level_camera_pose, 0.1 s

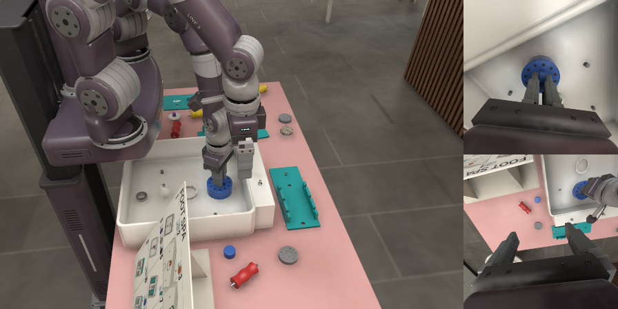R 20 524 596, 1 100 0, -13 0 99, 94. L -36 793 795, 0 100 0, -45 0 -90, 13. Base. Camera 1637, 0 66 75, 100 0 0
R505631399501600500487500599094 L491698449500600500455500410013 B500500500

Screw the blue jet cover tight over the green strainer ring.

L491698449500600500456500410053
